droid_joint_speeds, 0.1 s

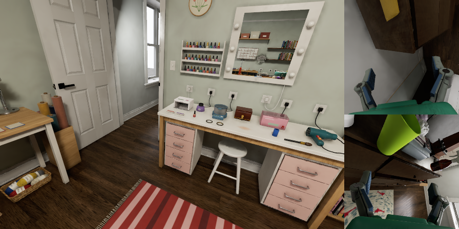R joints 122 38 33 141 -142 -92 106, 452 -349 1043, 69 -48 -54, -17 -84 52, 116. L joints 141 38 23 131 -139 -44 23, 524 303 1078, 71 1 -71, -71 -2 -71, 116. Torso joints 399. Base. Camera 2959 -289 1353, -82 -41 -40, -46 89 5

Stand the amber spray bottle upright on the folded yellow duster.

[0.12, 0.62, -0.25, -0.16, -0.26, 0.00, 0.30, 0.00, 0.00, 0.00, 0.00, 0.00, 0.00, 0.01, 0.00, 0.00, 0.000, 0.000, 0.000, 0.00]
